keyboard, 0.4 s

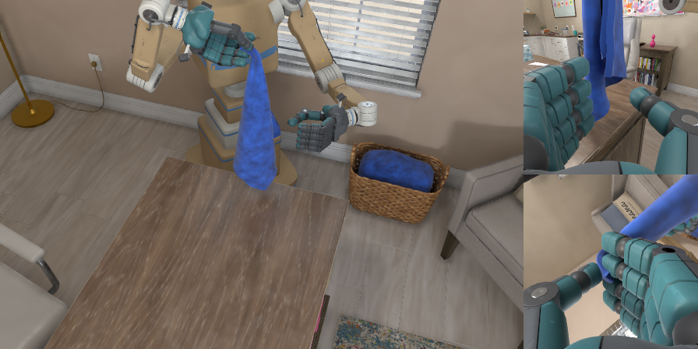R -52 802 1237, 90 43 -8, -33 79 52, 0, tips 0 -23 177, 43 0 182, 14 0 182, -14 0 182, -43 0 182. L 132 1161 1292, -94 -3 -34, -34 0 94, 49, tips 0 39 180, 43 -36 183, 14 -36 183, -14 -36 183, -43 -36 183. Camera 2145, 0 73 68, 100 0 0

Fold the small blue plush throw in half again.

-
